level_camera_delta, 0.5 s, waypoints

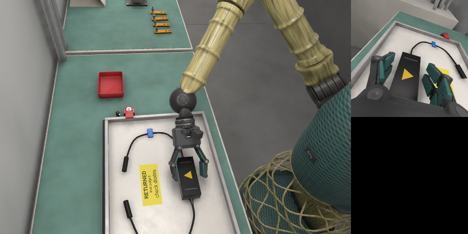R 114 754 382, 14 58 -80, -99 0 -17, 78. Camera 804, 7 78 63, 100 -9 0

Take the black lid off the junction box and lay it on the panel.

R500502500500500500460
